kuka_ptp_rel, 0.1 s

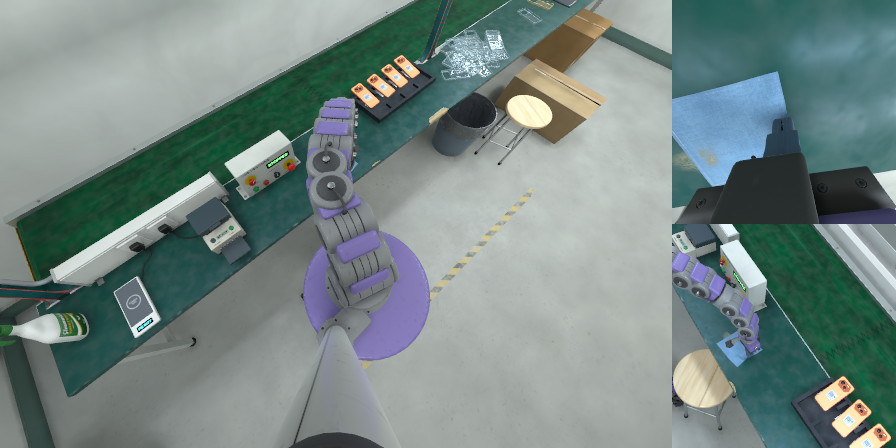R joints 18 31 16 8 -3 17 -49, 523 -445 775, 0 -9 -100, 3 -100 9, 1. Torso joints 173. Camera 15 97 1697, 27 -25 -93, -68 -73 0

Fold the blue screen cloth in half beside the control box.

PTP_REL {A1 -5.48, A2 -0.48, A3 2.89, A4 1.02, A5 -6.74, A6 -1.93, A7 4.59}
GRIP(0.0)
